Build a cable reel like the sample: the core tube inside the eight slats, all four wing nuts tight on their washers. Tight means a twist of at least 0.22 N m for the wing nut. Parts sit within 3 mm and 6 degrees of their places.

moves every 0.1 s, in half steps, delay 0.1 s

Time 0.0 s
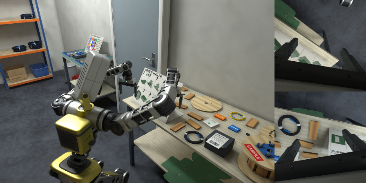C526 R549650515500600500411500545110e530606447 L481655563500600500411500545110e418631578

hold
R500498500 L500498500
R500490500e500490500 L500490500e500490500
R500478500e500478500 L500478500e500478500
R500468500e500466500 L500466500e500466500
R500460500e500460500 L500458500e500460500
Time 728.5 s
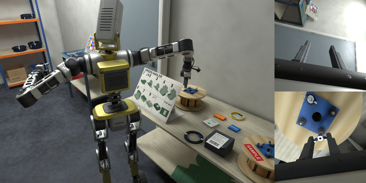C526 R591657598499600500494500400033e570564540 L330614605506500600500400500050e351614483

R501508498
R500504500500498500500
hold
R500500500
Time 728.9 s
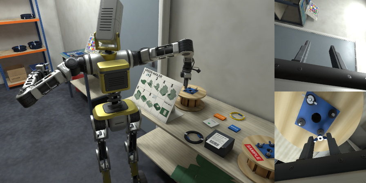C526 R591658597499600500497500400033e571565540 L330614605506500600500400500050e351614483

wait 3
R501502498
R501504498
R500504500
R500502500
hold
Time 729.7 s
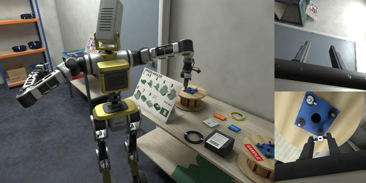C526 R591659597499600500497500400033e571565540 L330614605506500600500400500050e351614483

hold
R500502500
R501504498
hold
R501506498
R501508498
R500510500
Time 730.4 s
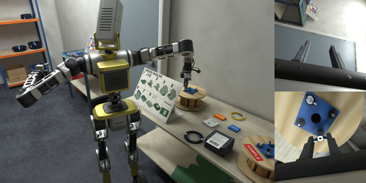C526 R591659597499600500497500400033e571565540 L330614605506500600500400500050e351614483

hold
hold
R503508499
hold
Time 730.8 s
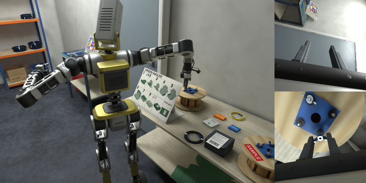C526 R591659597499600500497500400033e571565540 L330614605506500600500400500050e351614483

hold
hold
R500500500
R503504499
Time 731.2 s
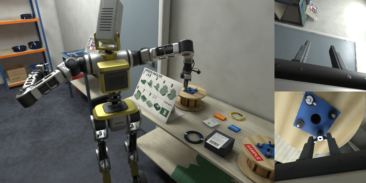C526 R591660597499600500497500400033e571565540 L330614605506500600500400500050e351614483

R503506499
hold
R500504500
R500506500
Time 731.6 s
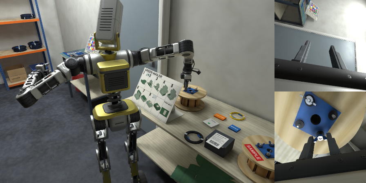C526 R591661597499600500497500400033e571566540 L330614605506500600500400500050e351614483

R500508500
hold
hold
R500506500500542500500
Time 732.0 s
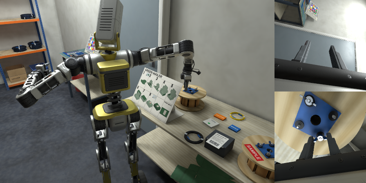C526 R592662597500600500497500400033e572566541 L330614605506500600500400500050e351614483

R500506500500582500500
R500506500500598500500e499492509
R500506500499600502500e499494509
R500506500499602502500e501490510
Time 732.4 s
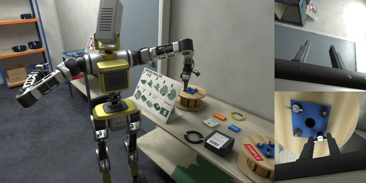C526 R592662597500600501452500412033e571564542 L330614605506500600500400500050e351614483

R498506499500602500500e501486513
R500506500500602500500
R500506500499602502500
R500506500499600502500
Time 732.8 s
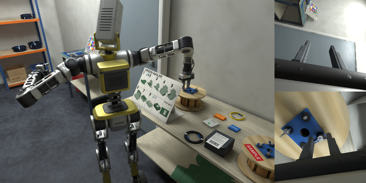C526 R592662597500600501405500468033e571561544 L330614605506500600500400500050e351614483

R500506500500600500500
R500506500500602500500
R500506500500602500500
R500506500499602502500
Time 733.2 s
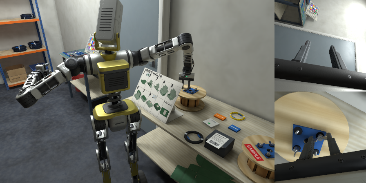C526 R592662597500600501408500540033e571557548 L330614605506500600500400500050e351614483

R500506500499602502500
R500506500500600500500
R500506500500600500500
R500506500500602500500
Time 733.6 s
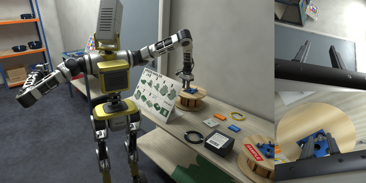C526 R591662597501600500459500591033e570553553 L330614605506500600500400500050e351614483

R500504500500602500500
R500504500500602500500
R500504500500602500500
R501506498500602500500
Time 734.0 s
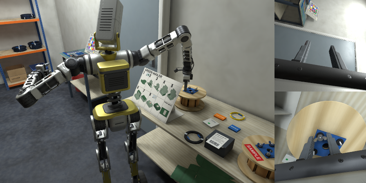C526 R591662597501600500531500595033e569549560 L330614605506500600500400500050e351614483

R501506498500600500500
R501504498500600500500
R499504497500602500500
R499504497500602500500
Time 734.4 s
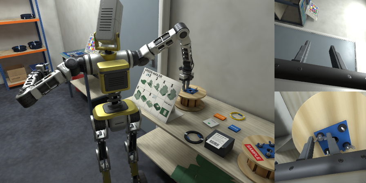C526 R591662597500600500587500550033e568546567 L330614605506500600500400500050e351614483

R499504497500594500500
R499504497497560501500
R499504497497524501500
hold
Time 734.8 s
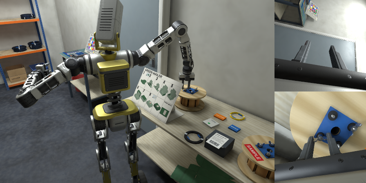C526 R592662597500600500600500491033e566544573 L330614605506500600500400500050e351614483

hold
R499502497
R500500500
R500498500
R498496499
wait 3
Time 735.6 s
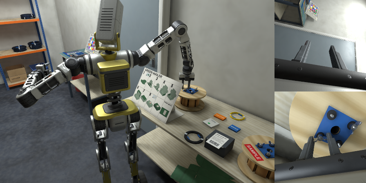C526 R592662597500600499599500488033e566543574 L330614606506500600500400500050e351614483

R498496499500500500514
R498496499500500500510
hold
hold
R502502501500478500500
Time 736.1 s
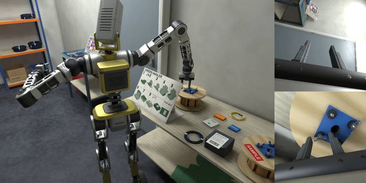C526 R591661597500600499599500488043e566543574 L330614605506500600500400500050e351614483

R502502501500440500500
R500500500500414500500
R500500500500404500500
R500500500500404500500
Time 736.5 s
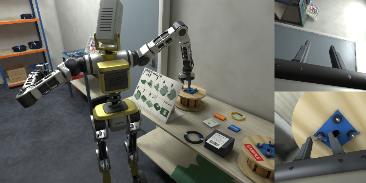C526 R591662597500600499597500525043e567544570 L330614605506500600500400500050e351614483

R500502500500404500500
R501502498500402500500
R500502500500402500500
R500500500500404500500
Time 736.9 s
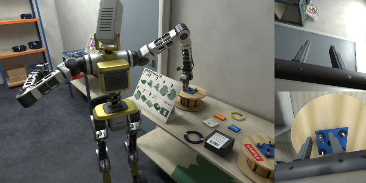C526 R591662597501600500556500583043e569548562 L330614605506500600500400500050e351614483

R500500500499404502500
R500500500499404502500
R500500500500404500500
R500500500500402500500
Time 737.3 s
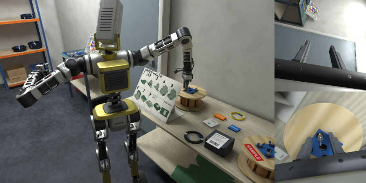C526 R591662597500600500487500599043e570552555 L330614605506500600500400500050e351614483

R500502500500402500500
R500502500500404500500
R500500500500404500500
R500500500500402500500
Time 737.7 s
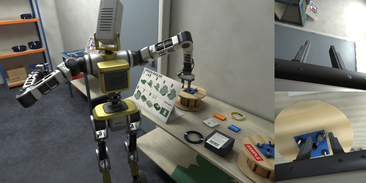C526 R591662597500600500425500566043e571557549 L330614605506500600500400500050e351614483

R500500500500402500500
R500500500500402500500
R500502500500404500500
R500502500500404500500
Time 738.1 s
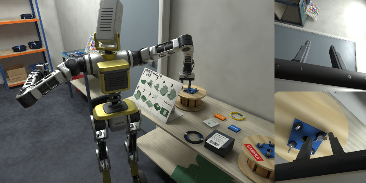C526 R591662597500600500400500500043e571560545 L330614605506500600500400500050e351614483

R500500500500402500500
R500500500500402500500
R500502500500402500500
R500502500500424500500
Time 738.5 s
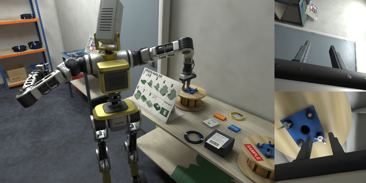C526 R591662597499600500425500434043e572563543 L330614605506500600500400500050e351614483

R500500500501464498500
hold
R500500500500500500500
hold
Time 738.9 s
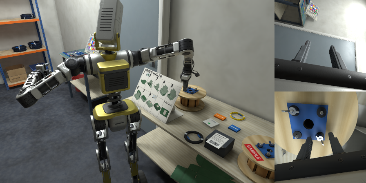C526 R591662597500600500452500412043e572565542 L330614605506500600500400500050e351614483

hold
R500500500500500500460
R500500500500500500460
R500500500500500500460
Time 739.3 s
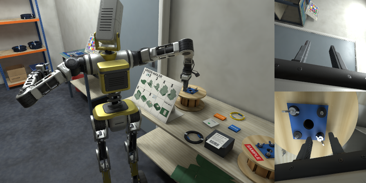C526 R592662597500600500452500412043e572565542 L330614605506500600500400500050e351614483

R500500500500500500486
hold
hold
R500500500500522500500
R500500500500560500500e499498502
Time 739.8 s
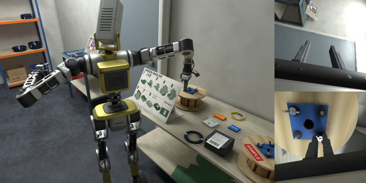C526 R592662597500600500452500412013e572565542 L330614605506500600500400500050e351614483

R500500500500586500500
R500500500500596500500
R500500500500598500500
R500500500500598500500
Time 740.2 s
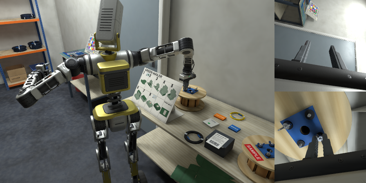C526 R592662597500600500413500451013e571563543 L330614605506500600500400500050e351614483

R500500500500598500500
R500500500500598500500
R500500500500598500500
R500500500500596500500e499486513
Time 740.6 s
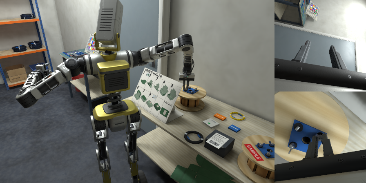C526 R592663597500600500402500521013e571559547 L330614605506500600500400500050e351614483

R500500500500596500500
R500498500500598500500
R500498500500598500500
R500498500500598500500
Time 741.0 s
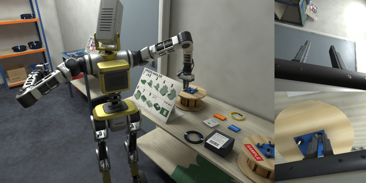C526 R591663597500600500440500580013e571556551 L330614605506500600500400500050e351614483

R498498499500598500500
R498498499500598500500
R498498499500598500500
R498500499500598500500
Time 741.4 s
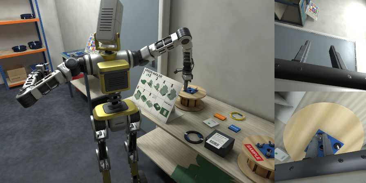C526 R591663597500600500508500600013e570551556 L330614605506500600500400500050e351614483

R498500499500596500500
R498500499500596500500
R498500499500598500500
R498500499500598500500
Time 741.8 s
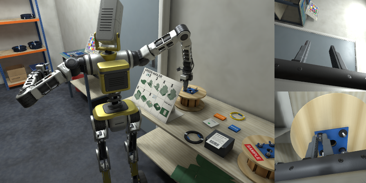C526 R591663597500600500572500570013e569548563 L330614605506500600500400500050e351614483

R498500499500596500500
R498500499500596500500
R498500499499576502500
R498500499499538502500
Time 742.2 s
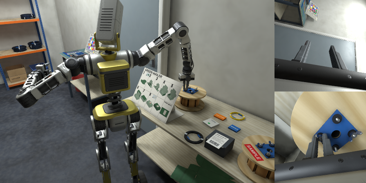C526 R592663597500600500600500505013e567545571 L330614605506500600500400500050e351614483

hold
R498500499500500500500
hold
hold
R498500499500500500530
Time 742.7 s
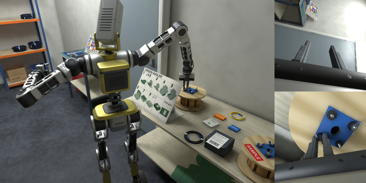C526 R592663597500600500599500488013e566544573 L330614605506500600500400500050e351614483

hold
hold
hold
R502500501500478500500
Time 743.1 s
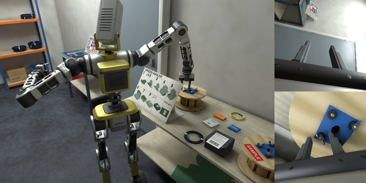C526 R591663597500600500599500488043e566544573 L330614605506500600500400500050e351614483

R500500500500440500500
R500500500500414500500
R500500500500406500500
R502500501500404500500
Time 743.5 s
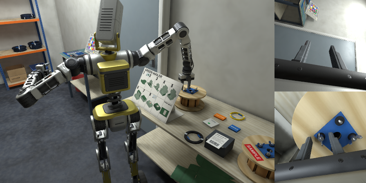C526 R591663597500600500594500533043e567546569 L330614605506500600500400500050e351614483

R500500500500404500500
R500500500500406500500
R500500500500406500500
R500500500500404500500
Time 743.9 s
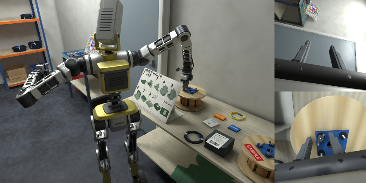C526 R591663597500600500550500587043e569549561 L330614605506500600500400500050e351614483

R501500498500404500500
R501500498500404500500
R502500501500406500500
R500500500500406500500
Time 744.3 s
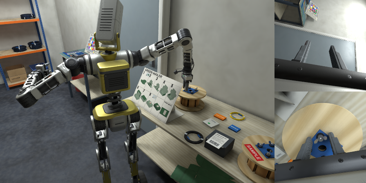C526 R591663597500600500481500598043e570553554 L330614605506500600500400500050e351614483

R500500500500404500500
R500500500500404500500
R500500500500404500500
R500500500500404500500
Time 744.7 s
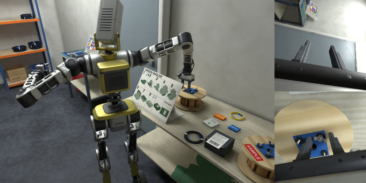C526 R591663597500600501422500562043e571557549 L330614605506500600500400500050e351614483

R500500500500404500500
R500500500500426500500
R500500500500464500500
hold
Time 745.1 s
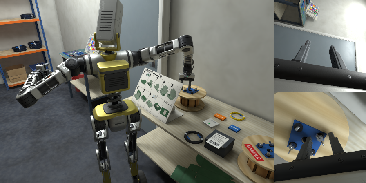C526 R591663597500600501400500508043e571561546 L330614605506500600500400500050e351614483

hold
R500500500500500500460
R500500500500500500460
R500500500500500500460
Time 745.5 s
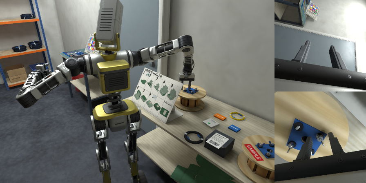C526 R591663597500600500400500506027e571561545 L330614605506500600500400500050e351614483

R500500500500500500486
R500500500500506500500
R500500500500540500500
R500500500500576500500
